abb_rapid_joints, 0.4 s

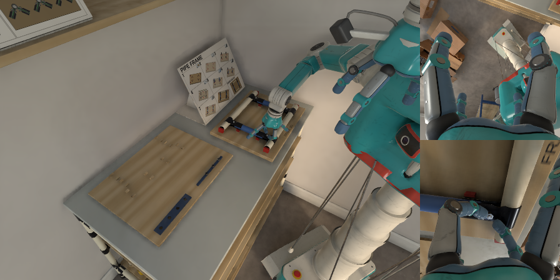R joints -40 62 7 132 50 -79 -58, 167 -479 850, 4 -6 -100, 16 99 -6, 15, tips 0 -14 111, 96 0 109, 0 15 111, -96 0 108. L joints 132 18 -76 41 -57 115 -31, 417 -18 1391, 0 0 -100, 0 -100 0, 126, tips 0 73 123, 73 0 123, 0 -73 123, -73 0 123. Torso joints 523. Base. Camera 770 129 1616, -33 -64 -70, -89 45 0
T_ROB_R: MoveAbsJ [-39.6,62.4,6.7,131.7,49.8,-78.6,-57.5], vmax, fine, tool0;
T_ROB_R: g_MoveTo 15.3;
T_ROB_R: Set_thumb [0.0,-14.0,111.0];
T_ROB_R: Set_index [95.7,0.0,109.0];
T_ROB_R: Set_middle [0.0,14.7,111.5];
T_ROB_R: Set_ring [-96.4,0.0,108.4];
T_ROB_L: MoveAbsJ [132.1,18.4,-76.0,41.1,-56.7,114.8,-30.8], vmax, fine, tool0;
T_ROB_L: g_MoveTo 126.1;
T_ROB_L: Set_thumb [0.0,72.7,123.1];
T_ROB_L: Set_index [72.8,0.0,123.1];
T_ROB_L: Set_middle [0.0,-72.8,123.1];
T_ROB_L: Set_ring [-72.8,0.0,123.1];
Set_torso [522.8];
Set_base [0.0,0.0,0.0];

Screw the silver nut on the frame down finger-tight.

T_ROB_R: MoveAbsJ [-39.1,62.1,6.2,131.0,49.5,-78.5,-57.3], vmax, fine, tool0;
T_ROB_R: g_MoveTo 2.9;
T_ROB_R: Set_thumb [0.0,-7.9,110.8];
T_ROB_R: Set_index [95.4,0.0,109.7];
T_ROB_R: Set_middle [0.0,6.9,110.6];
T_ROB_R: Set_ring [-96.2,0.0,108.6];
T_ROB_L: MoveAbsJ [132.1,18.3,-76.1,40.8,-56.7,114.9,-30.9], vmax, fine, tool0;
